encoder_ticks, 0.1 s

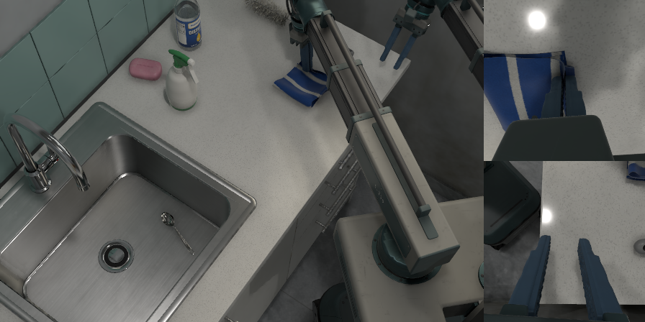R joints -10 113 128 28 -106 62, 600 36 962, -35 40 -85, 75 67 1, 30. L joints 9 117 125 3 -101 33, 641 246 931, -19 -9 -98, 65 -76 -6, 3. Torso joints 676. Camera -434 613 2436, 48 -9 -87, -17 -99 1
1934,113,128,2366,844,2755,30,2146,117,125,2086,893,2419,3,676

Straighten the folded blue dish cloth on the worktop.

1934,113,128,2366,844,2755,30,2147,117,125,2086,893,2418,0,676
